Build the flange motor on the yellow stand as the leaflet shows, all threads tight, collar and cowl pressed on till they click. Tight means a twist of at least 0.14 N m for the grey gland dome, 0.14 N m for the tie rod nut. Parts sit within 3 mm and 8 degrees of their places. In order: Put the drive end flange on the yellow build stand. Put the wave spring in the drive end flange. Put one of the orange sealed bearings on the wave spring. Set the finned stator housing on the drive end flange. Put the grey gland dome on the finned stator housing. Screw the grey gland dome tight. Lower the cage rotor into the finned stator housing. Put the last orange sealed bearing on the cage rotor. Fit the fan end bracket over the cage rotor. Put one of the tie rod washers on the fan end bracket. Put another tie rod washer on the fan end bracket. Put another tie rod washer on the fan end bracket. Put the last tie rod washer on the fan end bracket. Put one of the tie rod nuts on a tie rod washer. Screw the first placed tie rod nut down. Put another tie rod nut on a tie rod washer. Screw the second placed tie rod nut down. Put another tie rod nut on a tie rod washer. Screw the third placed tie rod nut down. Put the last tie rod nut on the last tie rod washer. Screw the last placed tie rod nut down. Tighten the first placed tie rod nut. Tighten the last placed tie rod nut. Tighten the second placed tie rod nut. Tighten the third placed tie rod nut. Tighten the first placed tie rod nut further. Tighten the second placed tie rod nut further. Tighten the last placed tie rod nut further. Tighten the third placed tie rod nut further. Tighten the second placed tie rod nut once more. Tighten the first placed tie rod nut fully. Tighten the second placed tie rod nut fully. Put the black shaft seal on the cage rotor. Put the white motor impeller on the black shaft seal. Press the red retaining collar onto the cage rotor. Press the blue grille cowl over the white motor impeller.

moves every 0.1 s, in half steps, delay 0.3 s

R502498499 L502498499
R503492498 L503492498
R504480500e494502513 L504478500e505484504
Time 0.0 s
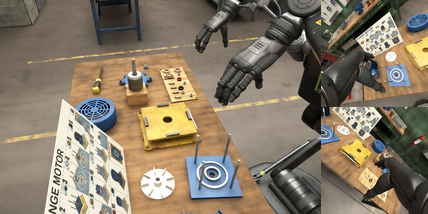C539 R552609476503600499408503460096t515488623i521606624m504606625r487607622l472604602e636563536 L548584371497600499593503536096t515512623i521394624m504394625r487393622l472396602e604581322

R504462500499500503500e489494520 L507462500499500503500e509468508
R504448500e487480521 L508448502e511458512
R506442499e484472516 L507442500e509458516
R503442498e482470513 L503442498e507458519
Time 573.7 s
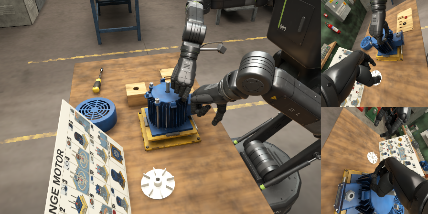C539 R519630418491599505481503402002t517535606i518558608m506545562r490543556l478542551e541576519 L532611376497600502572504431022t515479624i515428625m506456574r490460566l479461559e614601346

R501500506500510500500i503484490
R501500506502510499500
R501500506502508499500
hold
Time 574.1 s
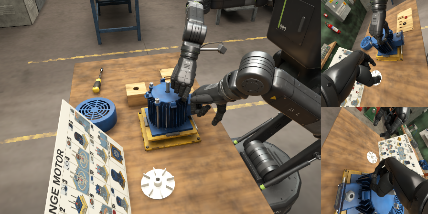C539 R519630418491599504479502402002t517535606i519558608m506545562r490543556l478542551e541575519 L532611376497600502572504431022t515479624i515428625m506456574r490460566l479461559e614601346

hold
R501500506500504500500
R501500506500508500500
R501500506500510500500
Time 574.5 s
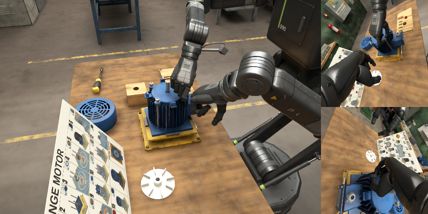C539 R519630418492600505474503403002t517535606i519558608m506545562r490543556l478542551e541575519 L532611376497600502572504431022t515479624i515428625m506456574r490460566l479461559e614601346

R501502506502510499500
hold
hold
R501502506501506502500
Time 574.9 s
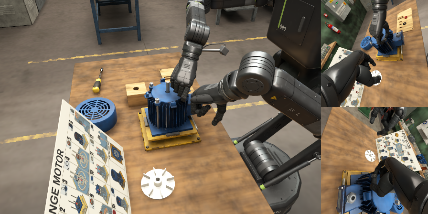C539 R519630418492600505470502405002t517535606i519558608m506545562r490543556l478542551e541575519 L532611376497600502572504431022t515479624i515428625m506456574r490460566l479461559e614601346

R501502506501510502500
R501504506502510499500t502513494
R501504506502510499500e501496497
Rt502508497i502489495
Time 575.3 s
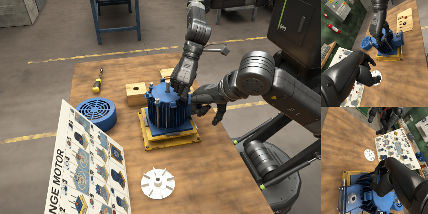C539 R519629418492600505467502406000t517536604i519558608m506545562r490543556l477542551e541575519 L532611376497600502572504431022t515479624i516428625m506456574r490460566l478461559e614601346

Rt501508497
Rt500498505i500500504m500498512r501497511l501497509
Rt500499504i500499503
R500512507t500493504i499508503m500499507r500499506l500499505
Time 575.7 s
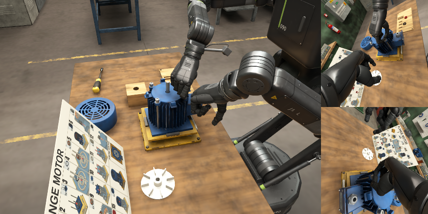C539 R519628418492600506461502408000t518541602i520552604m506545562r489543555l478542551e541574518 L532611376497600502572504431022t515479624i515428625m506456574r490460566l479461559e614601346

R501508506t500488504i498515502m500500502r500500502l500500502
R503502505t500488502i497517502m500501501
R504498502t500489503i497515503
R504492502i499505501
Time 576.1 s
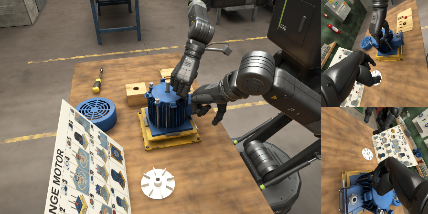C539 R519628419492600506461502408000t518540604i520553605m506543573r490540565l478539558e541573518 L532611376497600502572504431022t515479624i515428625m506456574r490460566l479461559e614601346

R505486501t500499500i500498500
R504488502i501496500
R503492501
Ri500498500
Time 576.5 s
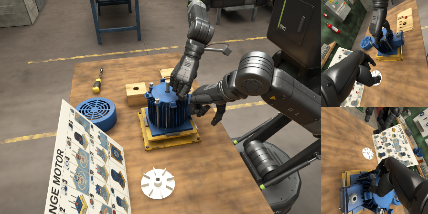C539 R519628419492599507461503408014t518528607i517569608m506544574r490540566l479539559e541573518 L532611376497600502572504431022t515479624i515428625m506456574r490460566l479461559e614601346

hold
hold
hold
R501500502498492501500
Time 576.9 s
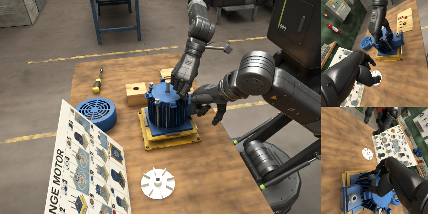C539 R520627419492599507461503408011t518529606i517565608m507544574r490540566l479539559e541573518 L532611376497600502572504431022t515479624i515428625m506456574r490460566l479461559e614601346

R499500503498484501500
R498502504500480500500
R498502501500480500500
R498502501500480500500
R499500503500482500500
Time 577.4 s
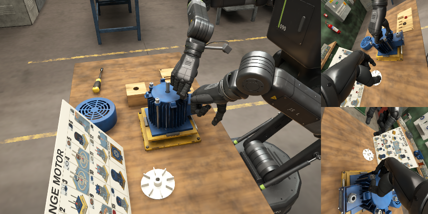C539 R520627419492599506466503406011t518529606i517565608m507544574r490540566l479539559e541573519 L532611376497600502572504431022t515479624i515428625m506456574r490460566l479461559e614601346

R499498503
hold
hold
hold
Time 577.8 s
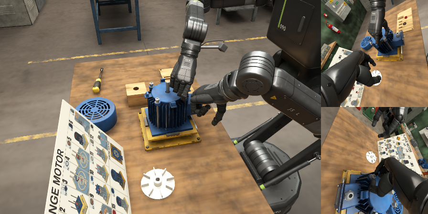C539 R519628418491599505480503402011t518529606i517565608m507544574r490540566l479539559e541574519 L532611376497600502572504431022t515479624i515428625m506456574r490460566l479461559e614601346

R502506503
R502512503500504500500e500500500
R502510503500508500500
R501502502498508501500
hold
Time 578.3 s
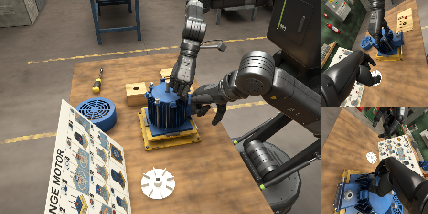C539 R519628418491599505481503402011t518529606i517565608m507544574r490540566l479539559e541575519 L532611376497600502572504431022t515479624i515428625m506456574r490460566l479461559e614601346

R501498502500502500500
hold
hold
R502498503
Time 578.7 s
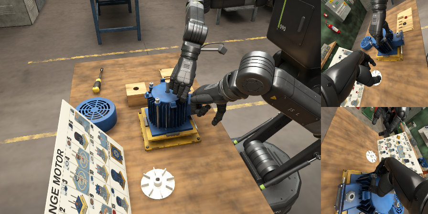C539 R519630419491599505476503403011t518529606i517565608m507544574r490540566l479539559e541575519 L532611376497600502572504431022t515479624i515428625m506456574r490460566l479461559e614601346

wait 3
Rt500504501i501495500
R503498501500502500500
Rt500504500i501495500
hold
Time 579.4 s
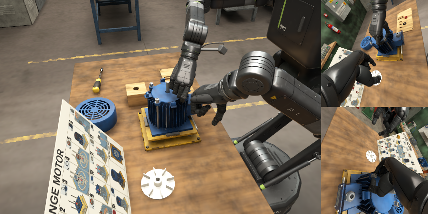C539 R519630419491599505476503403011t518529606i517565608m507544574r490540566l479539559e541575519 L532611376497600502572504431022t515479624i515428625m506456574r490460566l479461559e614601346

R502496503t500502500
Rt500499499i500498499
R502496503500502500500t500501498i500495497m500500497r500501498l501500498
R501498502t500502498r500500497
Ri501494498m500500497l501500497
Rt501503499m500500497r500500497
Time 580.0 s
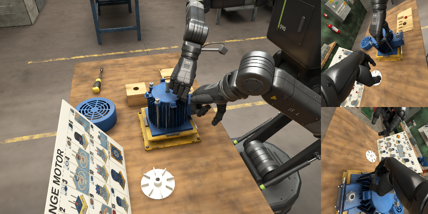C539 R519630419491599505475503403003t518533607i519560608m507544574r490540566l479539559e541575519 L532611376497600502572504431022t515479624i515428625m506456574r490460566l478461559e614601346

Rt501504499m500500497r500500497l501500497
R502498503500502500500t500505498i501493497m500500497
R502498503500506500500i501493496m500500497r500500497l500500498
R502498503500508500500t500506497i501492496m500500497l500500498
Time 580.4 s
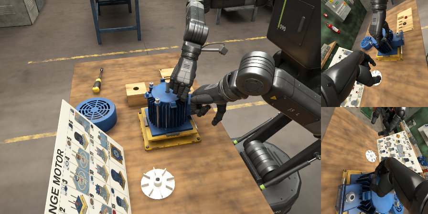C539 R519630418491599506474503403002t518534606i518558608m507544570r491540563l479539556e541574519 L532611376497600502572504431022t515479624i515428625m506456574r490460566l479461559e614601346

R502498503498506501500m500500497r499501497
R502498503498504501500m500500497l500501498
hold
hold
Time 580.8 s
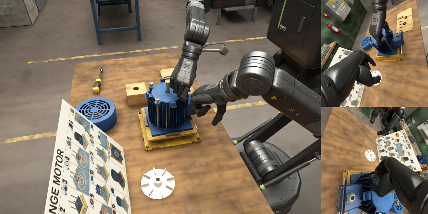C539 R519630418492599506471503404002t517534606i518558608m507544566r491540559l479539554e541574518 L532611376497600502572504431022t515479624i515428625m506456574r490460566l479461559e614601346

R500498504500502500500t501507497i502490495m500501499r500502499l500501499
R500498504500506500500t501509496i502489494
R500498504500508500500l500501499
R501498506500508500500r500501499
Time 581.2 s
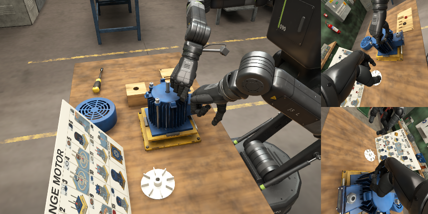C539 R519630418491599505469502405002t517534606i518558608m507544564r490540557l479540552e541574519 L532611376497600502572504431022t515479624i515428625m506456574r490460566l479461559e614601346

Rt502509496l500501500
hold
hold
R500500504500504500500t502511494i503486492
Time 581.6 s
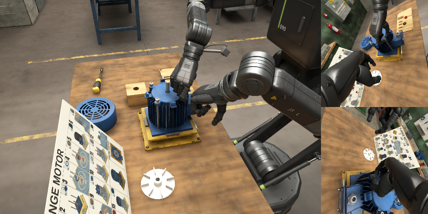C539 R519630418492600505465502406002t517534606i518558608m507545563r490542556l478541551e541574518 L532611376497600502572504431022t515479624i515428625m506456574r490460566l479461559e614601346

R500500504500506500500t502512494
R500500504502508499500
R500500504502508499500
hold
hold
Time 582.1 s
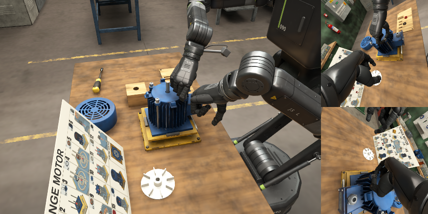C539 R519630418492600506463502407002t517534606i518558608m507545563r490543556l478542551e541574518 L532611376497600502572504431022t515479624i515428625m506456574r490460566l479461559e614601346

R500500504500504500500t503513493i503485491
R500498504500508500500t503514492i503484490
R500498504500512500500i503484490
R502498503500510500500
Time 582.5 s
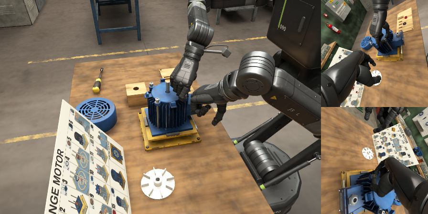C539 R519630418492600506460503408002t517534606i518558608m507545563r490543556l478542551e541574518 L532611376497600502572504431022t515479624i515428625m506456574r490460566l479461559e614601346

R502498503500506500500
hold
hold
R500498504500506500500
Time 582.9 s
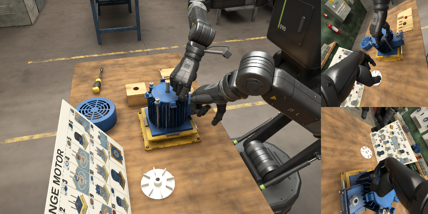C539 R519630419493600506455502411002t517534606i519558608m507545563r490543556l478542551e541574517 L532611376497600502572504431022t515479624i515428625m506456574r490460566l479461559e614601346

R500500504500510500500
R500500504500510500500
R500498504500510500500
hold
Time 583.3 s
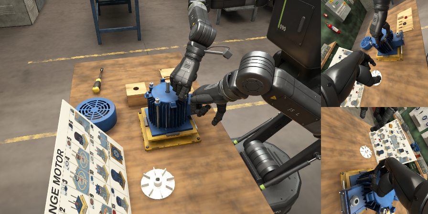C539 R519630419493600507452502412002t517534606i519558608m507545563r490543556l478542551e541574517 L532611376497600502572504431022t515479624i515428625m506456574r490460566l479461559e614601346

hold
Rt502514494i502487493
hold
Ri501492496
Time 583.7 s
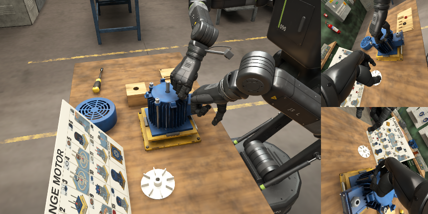C539 R519628419493600506448502415000t518540602i520550603m507545563r490543556l478542551e541574516 L532611376497600502572504431022t515479624i515428625m506456574r490460566l479461559e614601346

R500504504t500505499i500497499m500500502r500499502l501499501
R500500504t500496502i499507502m500499506r500498507l501499503
R500498504t500490504i498514503m499499510r500498506l501497506
R500496504t500489504i498514503l501498507
R502492503t499489504i498511503r500500502l500499505
R503492501t499493501m500500502r500500502l500500502e500488496
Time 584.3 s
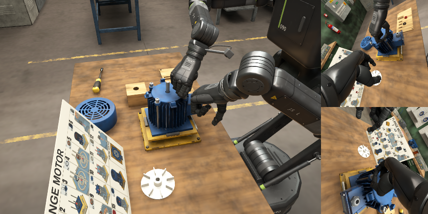C539 R519628419493600507447502415000t518539603i519553605m507544567r490541560l479541553e541574516 L532611376497600502572504431022t515479624i515428625m506456574r490460566l479461559e613601346

R502490499t500498500i500501501r500500502l500500501
Rt500501499i500499500r500500502
R501496502500500500500r500500502
hold
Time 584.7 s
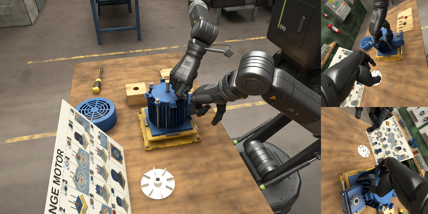C539 R519627419493600507447503415012t517528607i517566608m506544573r490541563l479539559e541573516 L532611376497600502572504431022t515479624i515428625m506456574r490460566l479461559e614601346

hold
hold
R504498502500492500500
R503500501500484500500
R503502501500480500500
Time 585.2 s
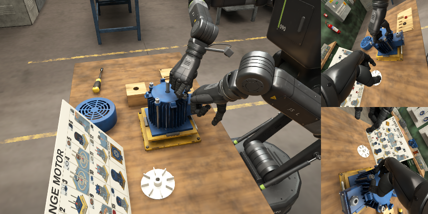C539 R518627419493600507447503415011t517529606i517565608m506544574r490540566l479539559e541572516 L532611376497600502572504431022t515479624i515428625m506456574r490460566l479461559e614601346

R501502502500478500500
R501500502500478500500
R501498502498482501500
R503498501498490501500
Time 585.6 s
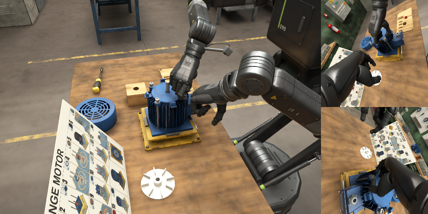C539 R519628418492599507459503409011t517529606i517565608m506544574r490540566l479539559e541573517 L532611376497600502572504431022t515479624i515428625m506456574r490460566l479461559e614601346

R504498502500496500500
hold
R501498502
hold
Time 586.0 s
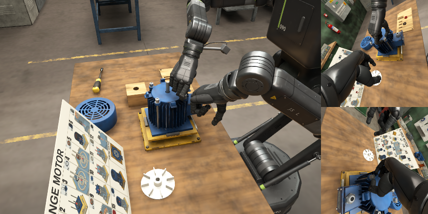C539 R519628418492599506467503406011t517529606i517565608m506544574r490540566l479539559e541573518 L532611376497600502572504431022t515479624i515428625m506456574r490460566l479461559e614601346

R501500502
R502506503500502500500
R503512505500504500500
R503510505500506500500
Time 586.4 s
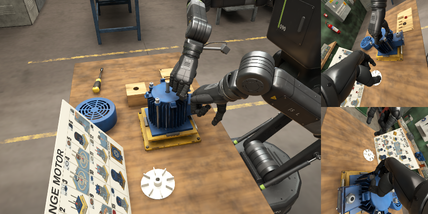C539 R519628418492599506467503406011t517529606i517565608m506544574r490540566l479539559e541573518 L532611376497600502572504431022t515479624i515428625m506456574r490460566l479461559e614601346

R502502503500508500500
hold
hold
R501498502
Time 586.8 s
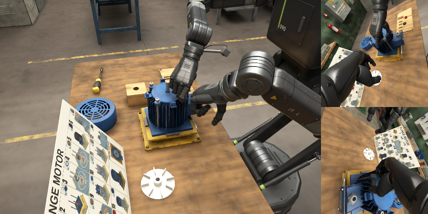C539 R519630419492599506464503407011t517529606i517565608m506544574r490540566l479539559e541574518 L532611376497600502572504431022t515479624i515428625m506456574r490460566l479461559e614601346

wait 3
R502498503500502500500t500504500i500495500
hold
Ri501495500
R501496502t500502500
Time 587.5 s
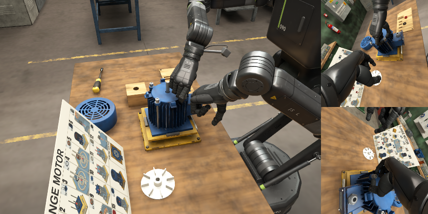C539 R519630418492599507462503407011t517529606i517565608m506544574r490540566l479539559e541574517 L532611376497600502572504431022t515479624i515428625m506456574r490460566l479461559e614601346

R501496502498502501500t500502500
Rt500498499i500499499
Rt500500498i500497498m500500499r500500499l500500499
Rt501502498i501495498m500500497r500500497l500500497
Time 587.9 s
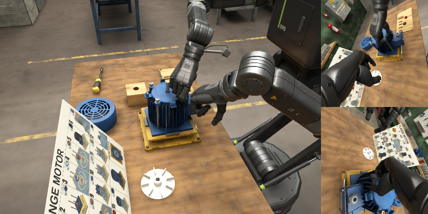C539 R519630419492599507462503408004t517533607i518560608m506544574r490540566l479539559e541574517 L532611376497600502572504431022t515479624i515428625m506456574r490460566l479461559e614601346

R502498503t501504499i501495498l501500497
Rm500500497r500500497
Rt500504499i501495498m500500497r500500497l501501498
R504498502500504500500t500505498i501494497m500500497l500500498
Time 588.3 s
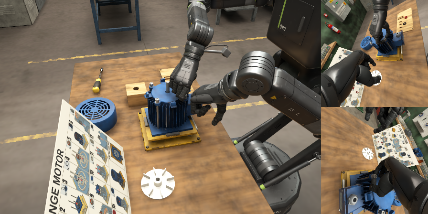C539 R519630418492599506461503408003t518533605i519558607m506544572r490540564l479539558e541574518 L532611376497600502572504431022t515479624i515428625m506456574r490460566l479461559e614601346

R504498502500506500500i501493497m500500497r500500497l500500498
R504498502500506500500t501506498i501492497m500500497l500500498
R504498502500506500500t501505498m500500497r500501497l500501498
Rm500500497l500501498
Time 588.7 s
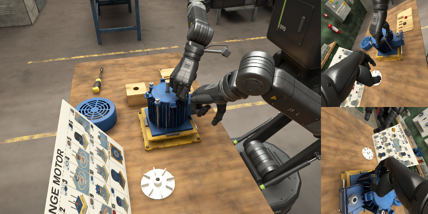C539 R519630419492600506459503409002t518534605i519558607m506544568r490540561l479539555e541574517 L532611376497600502572504431022t515479624i515428625m506456574r490460566l479461559e614601346

R504500502l500501498
Rt501506497m500501498r499501498
hold
Rt501507496i501491495r499501499l500501499
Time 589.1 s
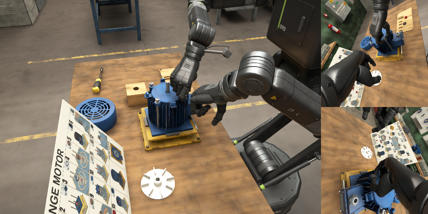C539 R519629418493600507456503410002t518534606i519558608m506544564r491541557l479541552e541574517 L532611376497600502572504431022t515479624i515428625m506456574r490460566l479461559e614601346

R502500503500504500500t501508496i501490495r500501499
R502500503500506500500t501509496i502490494
R500500504500508500500r500501500
R500500504500508500500
hold
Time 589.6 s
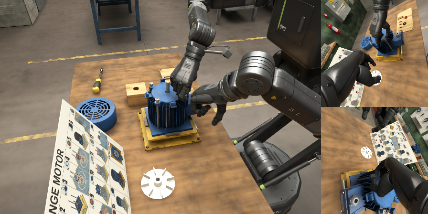C539 R519630418493600506455502411002t517534606i518558608m506545563r490542556l478542551e541574517 L532611376497600502572504431022t515479624i515428625m506456574r490460566l479461559e614601346

hold
R502500503502502499500t502510495i501488494
R502500503502506499500t502512494i501487493
R503502505501508502500
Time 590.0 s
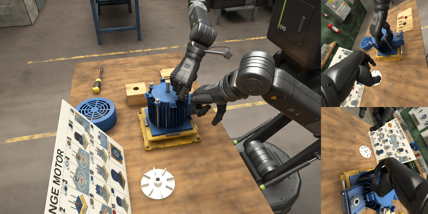C539 R519630419493600507451502413002t517534606i520558608m506545563r490543556l478542551e541574517 L532611376497600502572504431022t515479624i515428625m506456574r490460566l479461559e614601346

R505502504500508500500i501487492
R504502502500504500500t501512494i498487492
hold
hold
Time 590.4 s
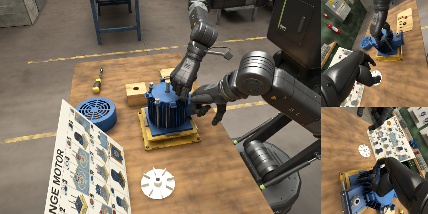C539 R519630419493599508447503415001t518535606i523557608m506545563r490543556l478542551e541574516 L532611376497600502572504431022t515479624i515428625m506456574r490460566l479461559e614601346

Rt502512494i501489494
R499510505i501493498
hold
R498502504t501506498i500500502m500500502r500499502l500499501
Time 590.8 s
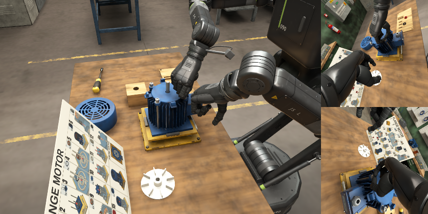C539 R519629419493599507447503415000t517537604i521549602m506545563r490543556l478542551e541574516 L532611376497600502572504431022t515479624i515428625m506456574r490460566l478461559e614601346

R499498503t500498501i498509504m500500504r500498506l501498505e500490496
R498494501t500492502i497515505m500498508r500498505l501498508
R498490501t500491502i497516504m500499509r500498507
R497486499i497517505r500499505
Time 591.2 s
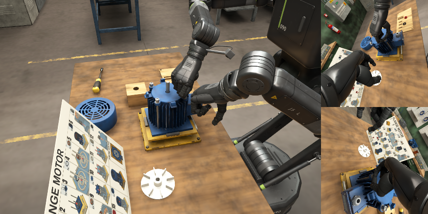C539 R520628419493599507447503415000t517537605i520550604m506545565r490542558l478541552e541573516 L532611376497600502572504431022t515479624i515428625m506456574r490460566l479461559e614601346

R500488500m500501503r500499503l500500502
Ri500501500m500500502r500500502
Ri500497500m500500501
R501496502
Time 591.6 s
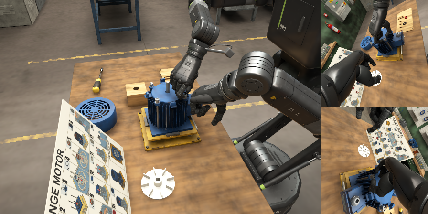C539 R519627419493599508447503415011t517529607i517567608m506543573r490540565l479539559e541572516 L532611376497600502572504431022t515479624i515428625m506456574r490460566l479461559e614601346

Ri500498500
hold
hold
R502500503497492502500
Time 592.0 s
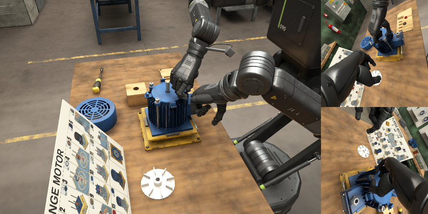C539 R519626418493599508447503415011t517528607i517565608m506543574r490540566l479539560e541572515 L532611376497600502572504431022t515479624i515428625m506456574r490460566l479461559e614601346

R500504504493484504500
R499504505491480505500
R499504505490478506500
R502502503489480504500
R502502503490482503500
